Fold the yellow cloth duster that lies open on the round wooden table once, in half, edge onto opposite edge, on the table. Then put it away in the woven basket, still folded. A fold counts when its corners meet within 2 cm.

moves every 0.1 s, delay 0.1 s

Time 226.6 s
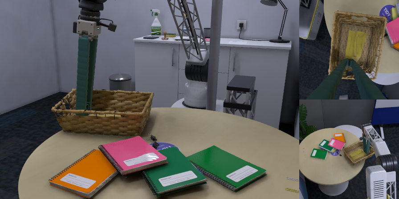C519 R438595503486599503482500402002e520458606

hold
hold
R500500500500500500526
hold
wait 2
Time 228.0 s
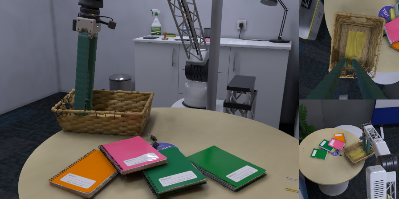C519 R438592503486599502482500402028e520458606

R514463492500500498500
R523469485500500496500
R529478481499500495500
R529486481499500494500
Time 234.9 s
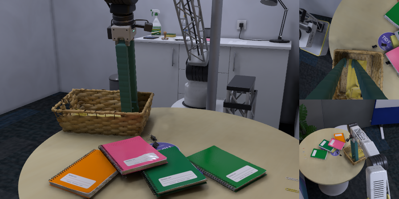C519 R480596500503598520477521405028e530464592

R498500490
R498500491
R498499494
R499499497
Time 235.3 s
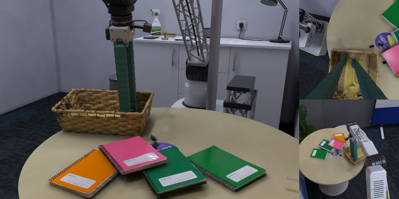C519 R479596496503598521477521405028e529467589

hold
hold
R500499500
R500498500
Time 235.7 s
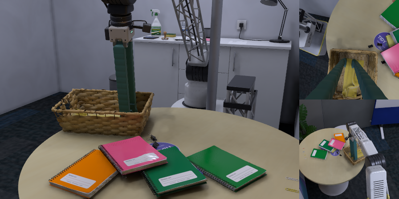C519 R479596495503598520477521405028e528467588

R500492501
R500485501
R500476501
R501472502
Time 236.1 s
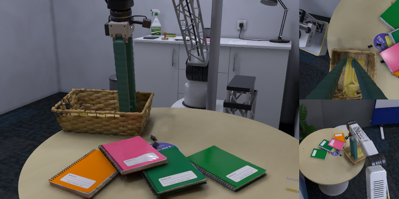C519 R479592495503598520477520405028e529467589

R501475502
R500483502
R500492501
R500497500
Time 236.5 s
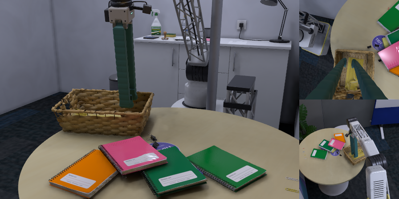C519 R479582496503598520477520405028e529465591

R500500500
hold
R500498501500500500532
R497492501499499500500
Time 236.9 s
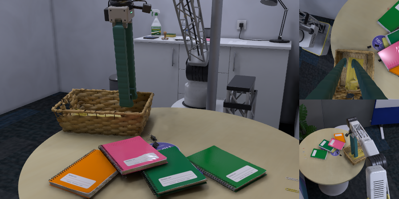C519 R479582496503598520477520405028e529465591

R492485501496499500500
R484475500493499500500
R476469499492498501500
R468471496492497501500
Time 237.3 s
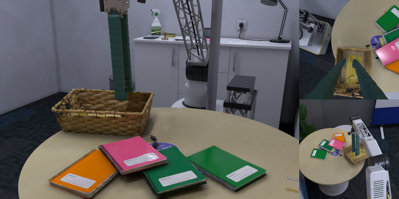C519 R474574496503599514479514403043e529462595

R464478494492498501500
R465485494493499501500
R468489494494499501500
R476493495496499501500
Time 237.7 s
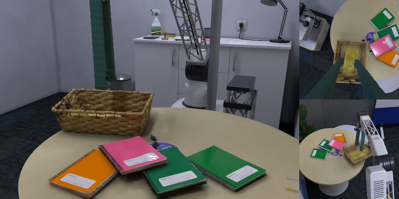C519 R459565494502600503481503402060e523460601

R485495497
R494497498499499502500
R498500500
hold
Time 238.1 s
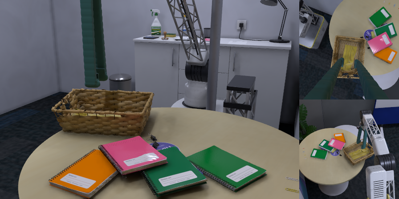C519 R454564492501600501483501402060e520461601

hold
hold
hold
hold
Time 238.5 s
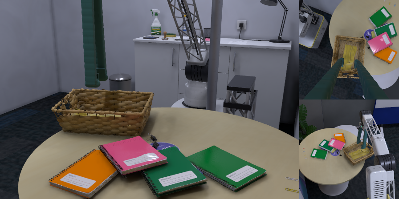C519 R454564492500600500483500402060e520460602

hold
hold
hold
hold
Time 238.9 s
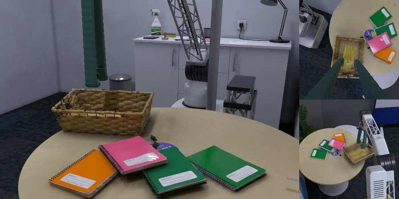C519 R454564492500600500483500402060e521460602

done
